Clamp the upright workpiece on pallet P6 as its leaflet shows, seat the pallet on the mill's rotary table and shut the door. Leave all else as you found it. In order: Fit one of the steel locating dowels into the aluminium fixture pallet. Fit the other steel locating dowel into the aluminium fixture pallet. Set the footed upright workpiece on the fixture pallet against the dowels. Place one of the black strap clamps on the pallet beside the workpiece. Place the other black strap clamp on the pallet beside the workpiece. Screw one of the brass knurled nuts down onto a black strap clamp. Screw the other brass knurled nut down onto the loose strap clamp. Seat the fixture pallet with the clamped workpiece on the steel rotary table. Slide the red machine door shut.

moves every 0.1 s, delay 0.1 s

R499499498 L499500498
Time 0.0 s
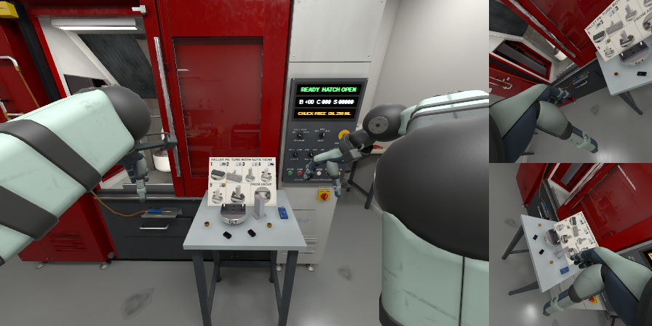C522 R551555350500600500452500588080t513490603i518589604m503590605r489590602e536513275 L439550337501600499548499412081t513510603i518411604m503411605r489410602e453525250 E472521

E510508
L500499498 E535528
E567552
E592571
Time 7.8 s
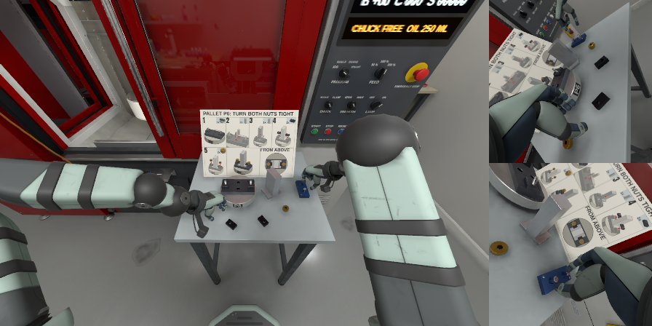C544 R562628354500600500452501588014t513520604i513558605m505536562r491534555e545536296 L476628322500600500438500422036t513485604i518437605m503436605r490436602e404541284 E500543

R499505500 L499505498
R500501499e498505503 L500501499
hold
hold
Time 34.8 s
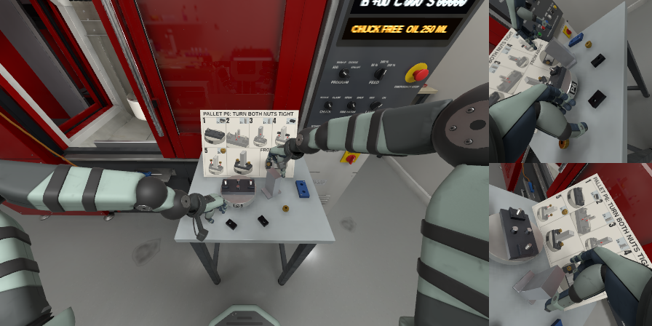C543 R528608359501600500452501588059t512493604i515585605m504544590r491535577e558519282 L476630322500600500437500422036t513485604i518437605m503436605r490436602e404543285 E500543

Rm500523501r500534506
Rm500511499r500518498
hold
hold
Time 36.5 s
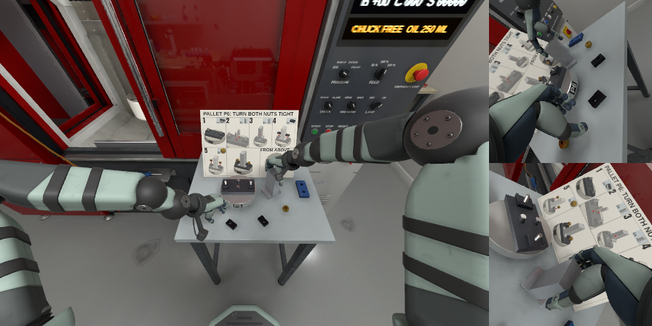C543 R528620359501600500451501587074t512496605i518583605m503583605r489584602e557524287 L476630322500600500437500422036t513485604i518437605m503436605r490436602e404543285 E500543

hold
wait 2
Rt500503500i500496500m500496500r500497500
Rt500504500i500495500m500495500r500496500
Rt500504500i500495500m500495500r500495500
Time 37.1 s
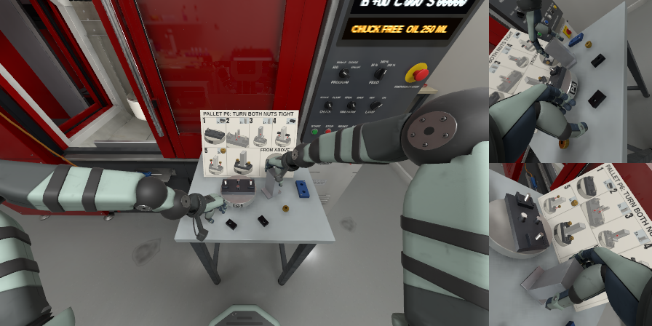C543 R528621359501600500451501587073t513496605i518582605m503582605r489583602e557525288 L476630322500600500437500422036t513485604i518437605m503436605r490436602e404543285 E500543

Rt500503500i500495500m500495500r500495500
Rt500504500i500495500m500495500r500495500
Ri500495500m500495500r500495500
Rt500503500i500495500m500495500r500495500
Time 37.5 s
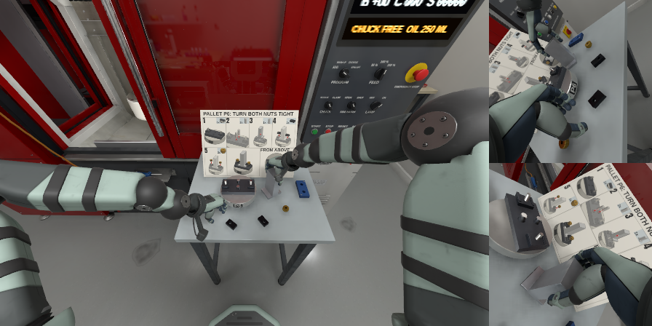C543 R528621359501600500451501587061t513501605i518575605m504575605r489577602e557525288 L476630322500600500437500422036t513485604i518437605m503436605r490436602e404543285 E500543

Rt500503500i500495500m500495500r500495500
Rt500504500i499500500m500495500r500495500
Ri500501500m500501500r500495500
Rt500508500i500495500m500498500r500495500
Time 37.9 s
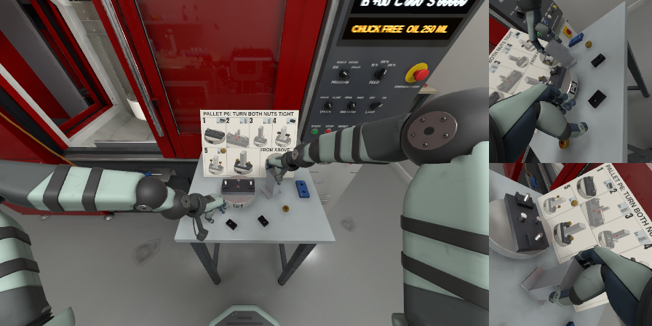C544 R528621359501600500451501587054t513505605i517572605m504571605r489570602e557525288 L476630322500600500437500422036t513485604i518437605m503436605r490436602e404543285 E500543

Rt502526497i500484499m500492499
Rt503541489i499474495m500485497
Rt504544486i499472494m500484496
Rt504544485i499471493m500482496r500499500
Rt504544485r500497500
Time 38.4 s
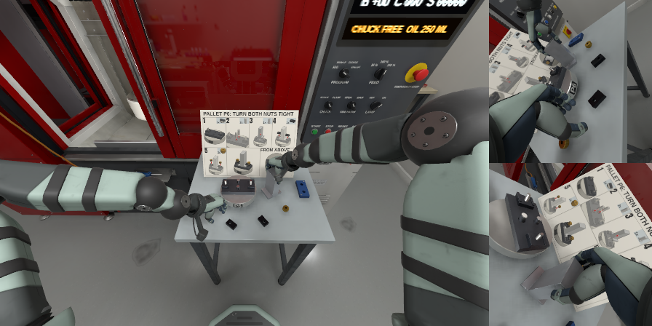C543 R528621359501600500451501587049t512509605i517570605m503571605r489566602e557525288 L476630322500600500437500422036t513485604i518437605m503436605r490436602e404543285 E500543

Ri500470493
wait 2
R500496499
R500490499
R500481499
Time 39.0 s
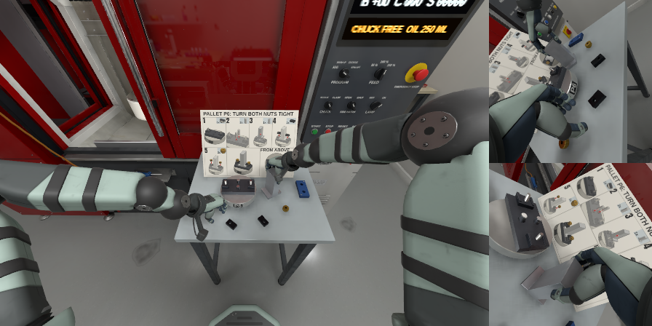C543 R528621359501600499451501587049t513509605i517571605m503571605r489563602e557524288 L476630322500600500437500422036t513485604i518437605m503436605r490436602e404543285 E500543

R500473499
R498464498
R495459498500502500500
R487455498500505499500
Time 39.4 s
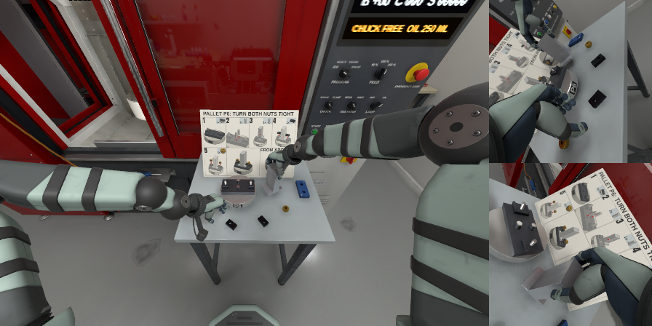C544 R528612358501600499451501587049t513509605i517570605m503571605r489563602e557520283 L476630322500600500437500422036t513485604i518437605m503436605r490436602e404543284 E500543

R478454496500509499500
R466458496501513500500
R457467495501518500500
R452481494501521500500
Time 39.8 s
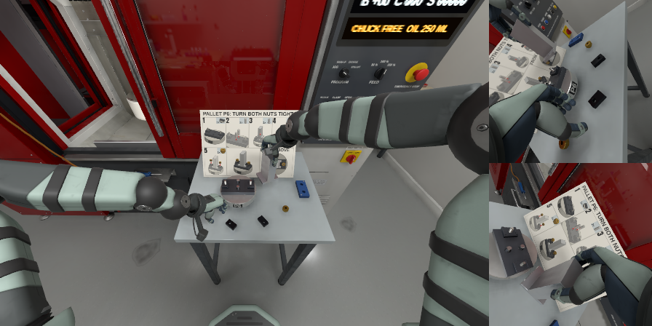C544 R519594358502600500463501593049t513509605i517570605m503571605r489563602e550514274 L476630322500600500437500422036t513485604i518437605m503436605r490436602e404543284 E500543

R452492494501521500500e460507498
R458503495501518500500e471513508
R467510496500515500500e480515515
R479515497500510500500e487515516
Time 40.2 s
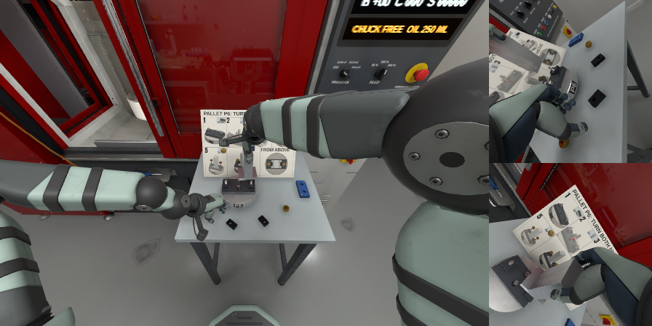C543 R500590356502600500490500600049t513509605i517570605m503571605r489563602e535515272 L476630322500600500437500422036t513485604i518437605m503436605r490436602e405543285 E500543

R489516497e494513515
R496513498501501500500e500510513
R499507498e501506510
R500502498e501504507
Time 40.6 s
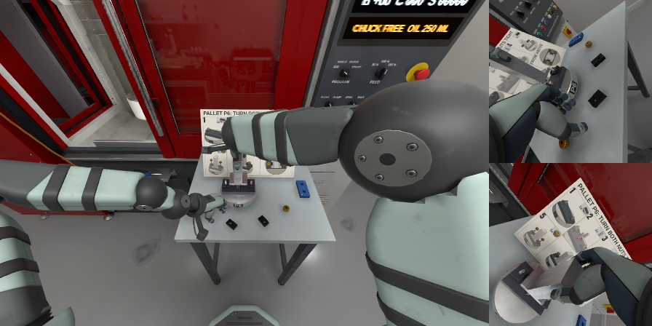C544 R493597355502600500499500600049t513509605i517570605m503571605r489563602e532520277 L476629322500600500437500422036t513485604i518437605m503436605r490436602e405542284 E500543

Re500503504
hold
hold
R501497498
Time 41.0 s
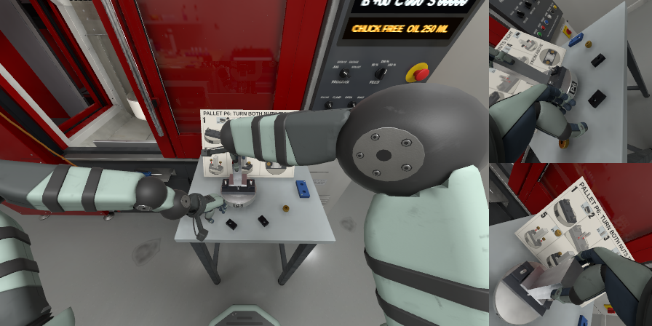C544 R493599355502600500499500600049t513509605i517570605m503571605r489563602e532521279 L476630322500600500437500422036t513485604i518437605m503436605r490436602e404543284 E500543

hold
hold
Rt502544485
R502498498
R503500497500500501500
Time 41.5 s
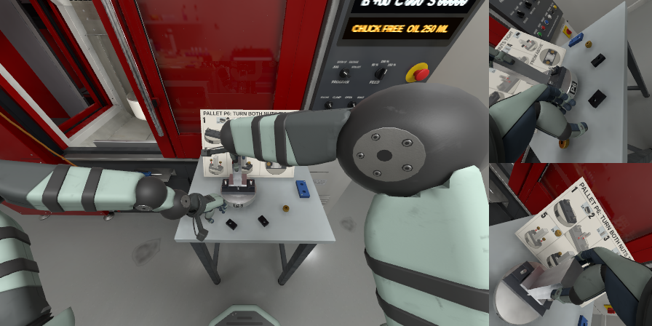C544 R493598355502600500499500600049t513509605i517570605m503571605r489563602e532521279 L476630322500600500437500422036t513485604i518437605m503436605r490436602e404542284 E500543

R503502496
R502502497
R502503497
R501503498
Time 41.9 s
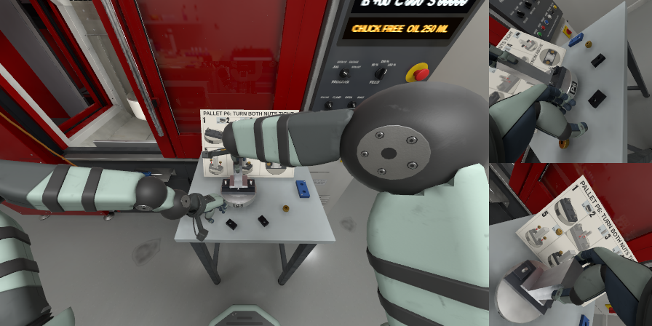C544 R493600355501600500499500600049t511509605i517570605m503571606r489563602e533521279 L476630322500600500437500422036t513485604i518437605m503436605r490436602e404542284 E500543

R501503498
R501503499
R502503498
R502503498
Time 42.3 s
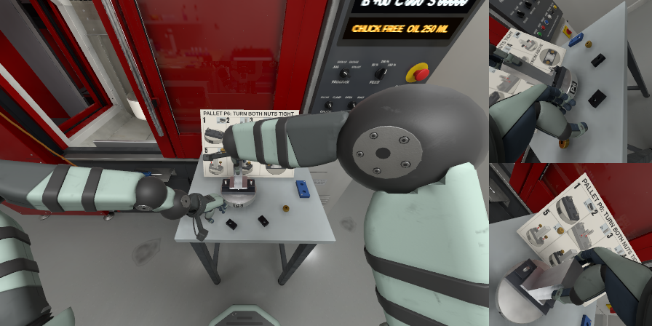C544 R494602355501600500499500600049t511509605i517570605m503571606r489563602e533521280 L476630322500600500437500422036t513485604i518437605m503436605r490436602e404542284 E500543

R501502498t505544484m501481495
R501502499
R501502499
R501501498
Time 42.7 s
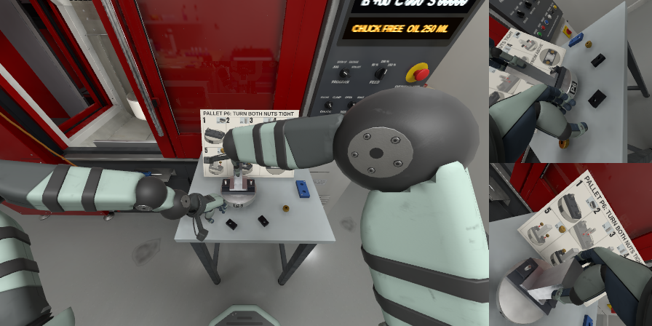C544 R494604355501600500499500600049t512509605i517570605m504571606r489563602e533522281 L476630322500600500437500422036t513485604i518437605m503436605r490436602e404542284 E500543

R501500498
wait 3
Lt500501501i500498501m500501500
Lt500507502i499491502m500510495r500506498
Lt500516501i497482501m501523480r501522487
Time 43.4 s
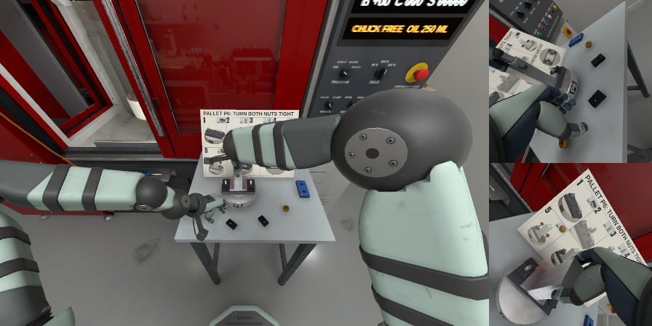C543 R494605355501600500499500600049t512509605i517571605m504571606r489563602e533523281 L476630322500600500437500422037t513485605i518435606m504437605r490436602e404543285 E500543

Lt500522499i496479498m501525469r502529470
Lt500519497i498483497m500516467r502522462
Li497490497m500506476r501510470
Lm501502491
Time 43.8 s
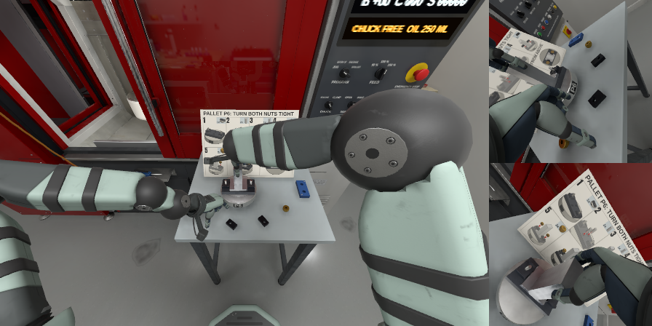C543 R493605355501600500499500600049t512509605i517571605m504571606r489563602e533523281 L476630322500600500437500422057t513508604i515413605m504463571r491466568e404543285 E500543

Rt506544485 Lm501500495r500501494
Lt500501500r500500495
hold
Lm500500499
